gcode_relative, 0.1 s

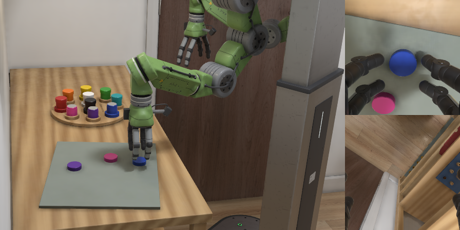R 410 -97 140, 0 0 -100, 0 100 0, 126, tips 18 -74 147, 18 74 147, -18 74 147, -18 -74 147. L 160 530 50, 0 0 -100, -76 65 0, 43, tips 18 29 147, 18 -30 146, -18 -30 146, -18 30 146. Base. Camera -798 1706 802, 54 -75 -39, -80 -60 5

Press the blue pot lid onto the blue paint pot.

T2 G91 G1 X0.2 Y0.2 Z-7.7 A0.0 B0.0 C0.0 S33.9
T2 M100 (thumb) 0.0 -3.2 -1.0
T2 M100 (index) 0.0 5.1 -1.0
T2 M100 (middle) 0.0 4.6 -1.0
T2 M100 (ring) 0.0 -5.1 -1.0
